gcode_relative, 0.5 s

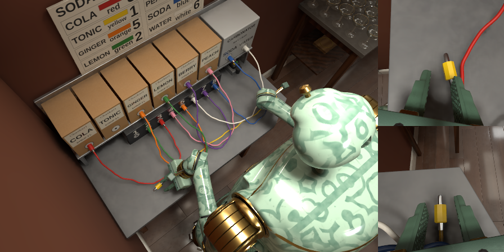R 347 -385 46, 12 -63 -77, -98 -19 -1, 35. L 319 253 39, 17 62 -77, 96 -27 0, 28. Base. Camera 46 371 1212, 33 -27 -90, -61 -80 2

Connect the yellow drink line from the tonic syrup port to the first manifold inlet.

T1 G91 G1 X3.1 Y6.8 Z-22.3 A0.0 B0.0 C0.2 S31.4
T2 G91 G1 X15.8 Y15.3 Z-13.7 A-0.1 B0.0 C3.1 S31.0
